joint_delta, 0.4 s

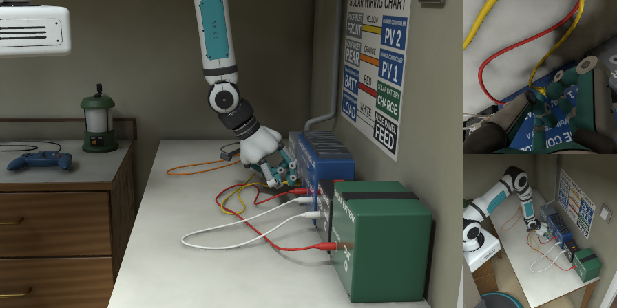R joints 2 67 105 23 -27 -6, 633 -62 46, 54 -20 -82, 77 -28 57, 25, tips 0 28 100, 26 -8 108, 13 13 146, -10 10 145, -25 -8 109. Torso joints 880. Base. Camera -28 -1052 456, 45 85 -28, 89 -46 0

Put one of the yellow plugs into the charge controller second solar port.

R498499502501499500505t500500500i500500500m505508500r495507500l501500500 B500500500
